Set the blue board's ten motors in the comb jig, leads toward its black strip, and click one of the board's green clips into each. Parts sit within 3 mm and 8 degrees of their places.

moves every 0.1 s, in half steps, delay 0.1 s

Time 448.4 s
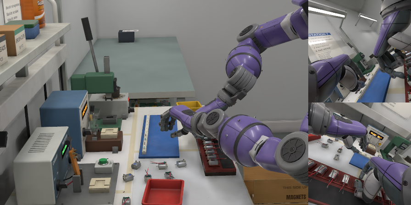C516 R536634595495599488401497512003t517533606i519557608m506544567r490541560e586567668 L510621586454573550544568441010t515466624i521441626m504441625r488440622e577601481

R490496500500498500500t500503500m500500505r500499504
R484498499m500500505r500499505
R484502501m500499503
R492506499m500500502r500500502
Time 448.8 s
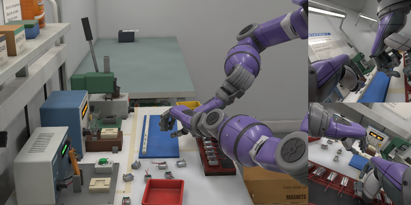C516 R534633595495599488401497511002t517535606i519559608m506543571r490540564e585567667 L510621586454573550544568441010t515466624i521441626m504441625r488440622e577601481

R498510500m500500502
R500510500
hold
hold
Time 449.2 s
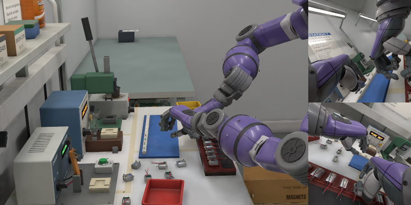C516 R533634594495599488401497511000t517536606i519559608m506543574r490540565e585567667 L510621586454573550544568441010t515466624i521441626m504441625r488440622e577601481

R500500500 L500500498
R500496500t500499501 L499500494
R500486500 L500500490
R498478502 L500500488
